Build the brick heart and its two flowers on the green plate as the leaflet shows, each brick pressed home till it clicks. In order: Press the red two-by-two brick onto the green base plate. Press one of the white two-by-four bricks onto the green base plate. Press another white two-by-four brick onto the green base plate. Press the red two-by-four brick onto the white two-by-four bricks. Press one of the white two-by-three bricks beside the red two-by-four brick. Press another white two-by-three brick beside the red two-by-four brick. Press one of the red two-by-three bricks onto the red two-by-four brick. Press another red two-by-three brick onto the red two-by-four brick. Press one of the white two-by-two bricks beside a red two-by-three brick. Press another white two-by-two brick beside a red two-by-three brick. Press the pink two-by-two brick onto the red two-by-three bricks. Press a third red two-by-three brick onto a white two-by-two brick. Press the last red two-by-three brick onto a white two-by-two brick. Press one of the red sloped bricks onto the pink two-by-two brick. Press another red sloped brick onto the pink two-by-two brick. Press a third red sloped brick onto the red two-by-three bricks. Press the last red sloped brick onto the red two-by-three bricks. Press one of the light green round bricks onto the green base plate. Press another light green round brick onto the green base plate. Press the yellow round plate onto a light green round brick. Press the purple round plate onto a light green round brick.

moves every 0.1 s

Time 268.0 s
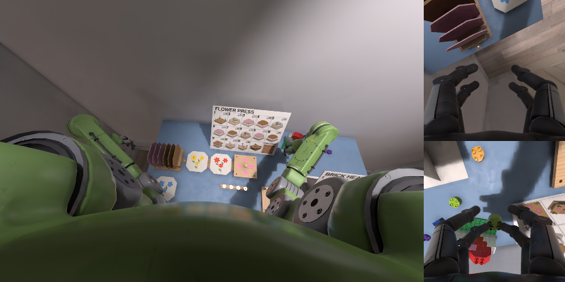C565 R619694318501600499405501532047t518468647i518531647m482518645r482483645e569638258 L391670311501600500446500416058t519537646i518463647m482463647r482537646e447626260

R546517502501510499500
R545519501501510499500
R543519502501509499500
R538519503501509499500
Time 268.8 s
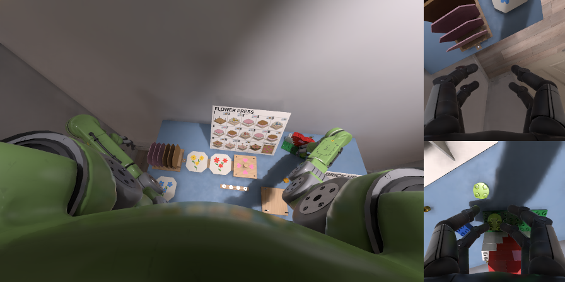C565 R646710320501600499414502551047t518468647i518531647m482518645r482483645e589630270 L391670311501600500446500416058t519537646i518463647m482463647r482537646e446626259

hold
hold
hold
hold
hold
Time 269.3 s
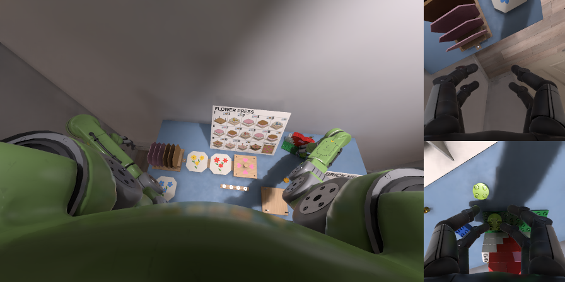C565 R646710321502600500414502552047t518468647i518531647m482518645r482483645e590630271 L391670311501600500446500416058t519537646i518463647m482463647r482537646e446626260

R499502501500501500500
R499504502500502500500
R499504502
R499503501
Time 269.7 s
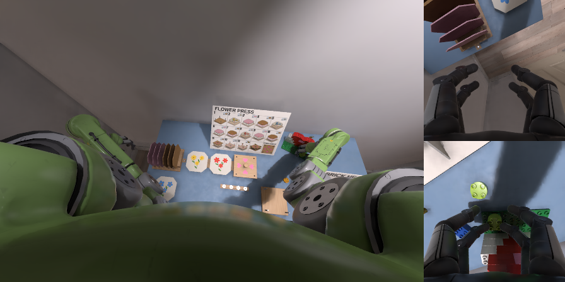C565 R646712321502600500415502553047t518468647i518531647m482518645r482483645e590630272 L391670311501600500446500416058t519537646i518463647m482463647r482537646e446626260

R499501501
R499501500
R499502499
hold
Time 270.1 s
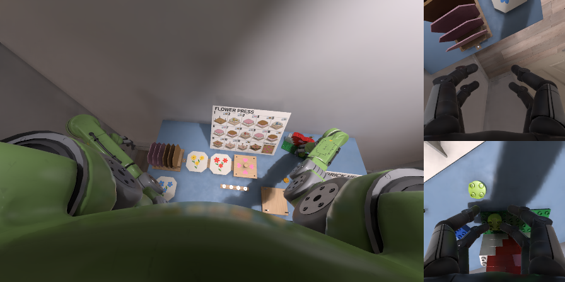C565 R646713322502600500415502553047t518468647i518531647m482518645r482483645e590629272 L391670311501600500446500416058t519537646i518463647m482463647r482537646e446626260

R500502499
hold
hold
hold
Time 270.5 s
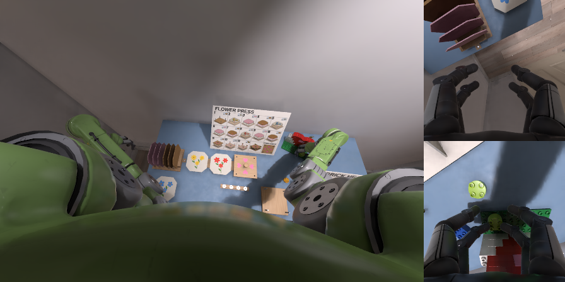C565 R646713322502600500415502553047t518468647i518531647m482518645r482483644e591629272 L391670311501600500446500416058t519537646i518463647m482463647r482537646e447626260

R499501497502501500500
R498501495503502500500
hold
R499501497
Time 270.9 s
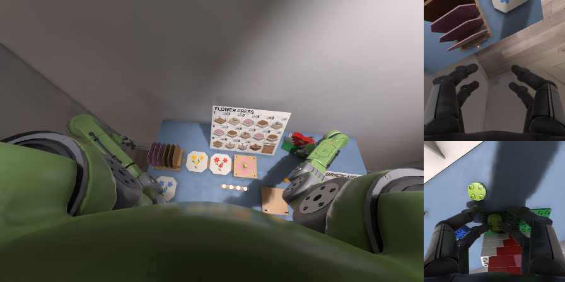C565 R646713321503600503416501555047t518468647i518531647m482518645r482483644e589631270 L391670311501600500446500416058t519537646i518463647m482463647r482537646e446626260

R500501498
R500501499
R500502499
R499502499
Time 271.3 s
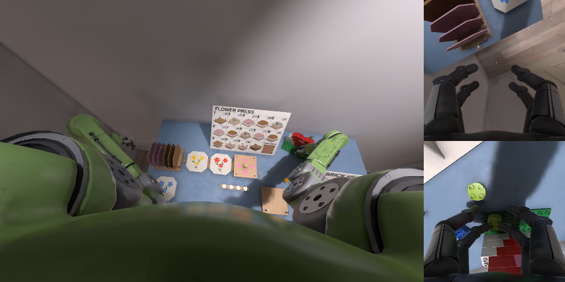C565 R646713321503600503416501555047t518468647i518531647m482518645r482483644e590631270 L391670311501600500446500416058t519537646i518463647m482463647r482537646e447626260

hold
R499503498
R500504498
R499506498
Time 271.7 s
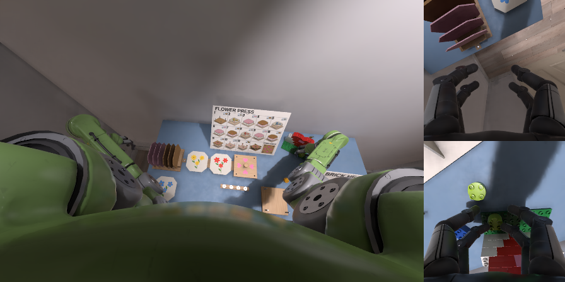C565 R646713322503600503416501555047t518468647i518531647m482518645r482483644e590631270 L391670311501600500446500416058t519537646i518463647m482463647r482537646e447626260

R499508498
R499510498
R499511498
R499513498
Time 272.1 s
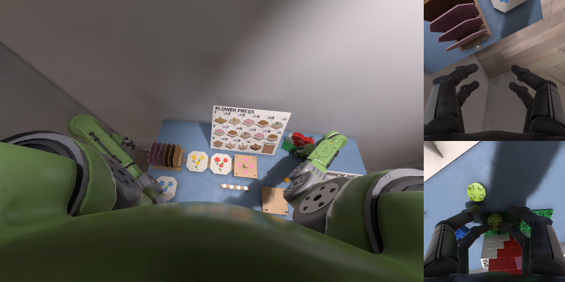C565 R647714322503600504416501555047t518468647i518531647m482519644r482483644e591631271 L392670312501600500446501416058t519537646i518463647m482463647r482537646e448626261

hold
hold
hold
R500510498m500493498r500506498
